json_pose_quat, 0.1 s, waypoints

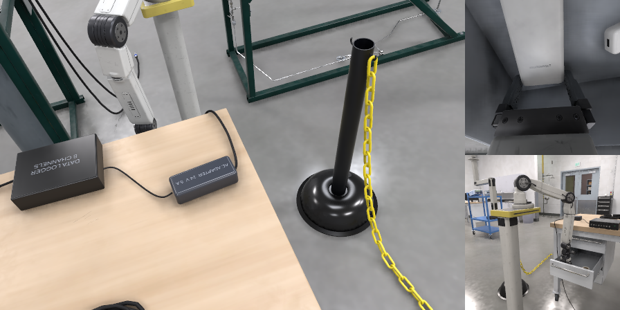R 366 -174 44, 6 0 -100, -9 -100 0, 68. Camera 1305 -96 1084, -64 13 -75, 30 95 -10
{"arm": {"position": [0.366, -0.174, 0.044], "rotation": [0.000, -0.999, 0.043, -0.030], "gripper": 0.068}}

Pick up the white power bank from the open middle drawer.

{"arm": {"position": [0.372, -0.175, 0.061], "rotation": [-0.002, -0.997, 0.043, -0.070], "gripper": 0.067}}
